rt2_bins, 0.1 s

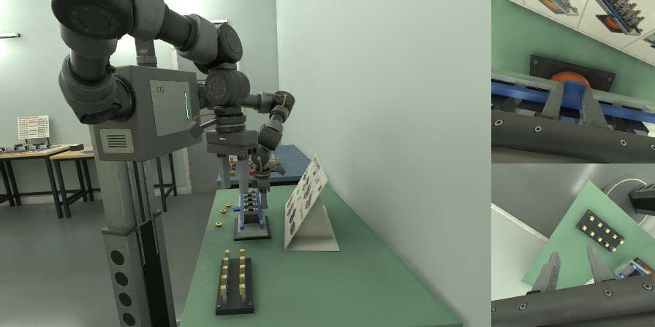R 450 -270 362, 0 0 -100, -94 35 0, 42. L 350 248 107, 0 0 -100, 36 -93 0, 29. Base. Camera 690 -822 552, -35 91 -23, 94 34 -6

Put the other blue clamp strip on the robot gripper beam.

0 128 128 128 128 128 128 157 128 128 126 128 128 128 254 128 128 128
